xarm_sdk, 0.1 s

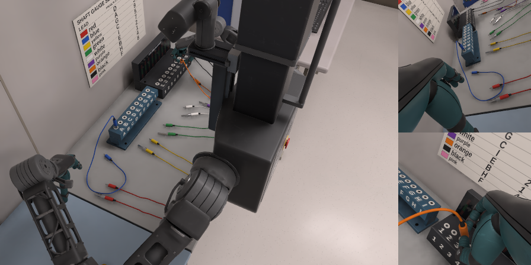R 453 -432 164, 13 20 -97, 92 34 19, 2, tips 18 34 106, 19 57 108, 7 45 63, -10 44 55. L 444 287 226, 0 0 -100, -34 94 0, 96, tips 15 12 123, 21 -106 124, 4 -106 125, -13 -107 122. Base. Camera -126 666 1148, 26 -60 -76, -90 -43 3
right.set_servo_cartesian([453.1, -432.2, 164.4, 168.7, -7.8, 112.0])
right.set_gripper_position(17)
right.move_thumb(17.7, 34.2, 106.2)
right.move_index(18.7, 57.5, 108.4)
right.move_middle(6.6, 44.8, 62.5)
right.move_ring(-10.0, 43.6, 55.4)
left.set_servo_cartesian([444.4, 286.7, 225.6, 179.8, 0.1, -159.8])
left.set_gripper_position(850)
left.move_thumb(15.0, 12.0, 123.1)
left.move_index(21.1, -105.7, 124.2)
left.move_middle(4.0, -106.2, 125.3)
left.move_ring(-12.5, -106.9, 121.5)
base.move(0.0, 0.0, 0.0)

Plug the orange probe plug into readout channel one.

right.set_servo_cartesian([466.9, -405.7, 166.8, 170.1, -16.0, 107.7])
right.set_gripper_position(0)
right.move_thumb(18.2, 42.2, 102.1)
right.move_index(19.9, 49.5, 104.3)
right.move_middle(6.7, 44.5, 63.1)
right.move_ring(-10.0, 43.7, 55.4)
left.set_servo_cartesian([444.2, 286.8, 225.5, 179.9, 0.0, -159.8])
